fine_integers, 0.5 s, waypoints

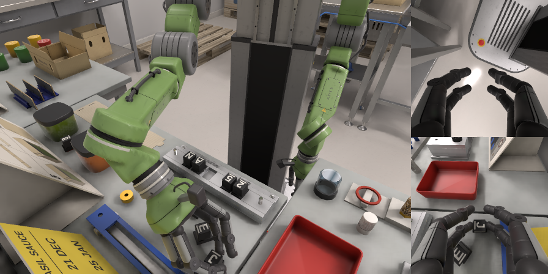R 611 91 895, 12 70 -71, 98 -18 0, 15, tips 18 -15 146, 18 15 146, -18 19 147, -18 -19 147. L 127 194 577, 0 0 -100, -93 -36 0, 30, tips 18 23 147, 18 -23 146, -18 -23 146, -18 23 146. Base. Camera 802 169 1317, -70 -34 -64, -41 91 -3
61105,9086,89466,-19328,-16166,-8016,1471,1842,-1537,14631,1842,1534,14579,-1842,1857,14694,-1842,-1904,14695,12693,19438,57709,25944,-17704,9,3036,1846,2312,14655,1842,-2324,14644,-1842,-2324,14644,-1842,2329,14646,0,0,0

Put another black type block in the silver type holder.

59596,8277,93119,-19536,-16232,-7982,1803,1842,-1655,14675,1842,1696,14644,-1842,1648,14675,-1842,-1498,14605,12697,19438,57707,25948,-17706,7,3050,1845,2343,14686,1842,-2311,14711,-1842,-2311,14711,-1842,2312,14711,5,3,0
